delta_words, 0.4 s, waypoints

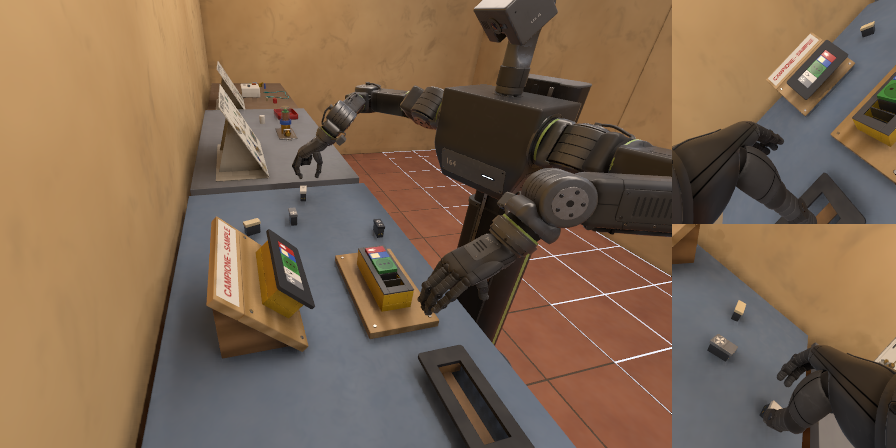R -67 430 1015, 1 100 0, -100 1 -10, 36, tips 13 15 104, 20 64 105, 5 64 105, -8 33 55, -18 33 50. L 198 367 408, 0 100 0, 99 0 16, 81, tips 13 10 103, 18 -89 104, 3 -90 105, -11 -90 102, -24 -88 86. Base. Camera 539, 2 51 86, 100 -4 0

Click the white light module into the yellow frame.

R left 21 down 33 away 43 cw 1 close 1t500501500i500500500m500500500r500500500l500500500 B500500500
